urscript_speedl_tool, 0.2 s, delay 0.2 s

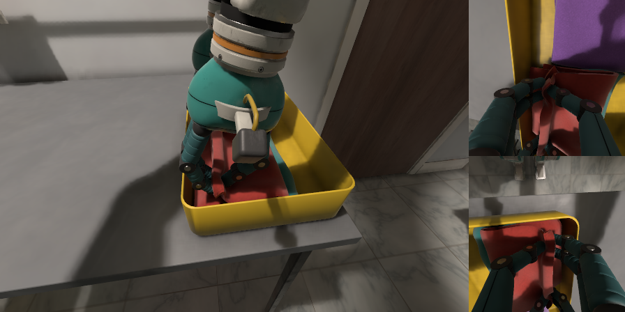R -19 195 172, -20 98 1, -97 -20 -14, 3, tips 0 -10 143, 12 11 145, -12 10 145. L -37 196 304, -19 98 -3, 97 20 13, 2, tips 0 9 143, 12 -10 146, -12 -11 146. Base. Head -8 42. Camera 1041, 0 67 74, 100 0 0

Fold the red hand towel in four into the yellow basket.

speedl(in_tool([-0.001, 0.007, -0.011, 0.00, 0.00, 0.00]), a=5) # right
rq_move(228) # right
set_thumb([0.000, -0.066, 0.019]) # right
set_index([0.000, 0.058, 0.013]) # right
set_middle([0.000, 0.061, 0.013]) # right
speedl(in_tool([-0.002, -0.008, -0.016, -0.04, 0.00, 0.05]), a=5) # left
rq_move(231) # left
set_thumb([0.000, 0.072, 0.020]) # left
set_index([0.000, -0.060, 0.014]) # left
set_middle([0.000, -0.060, 0.015]) # left
set_base([0.000, 0.000, 0.00])
set_head([0.00, 0.00])
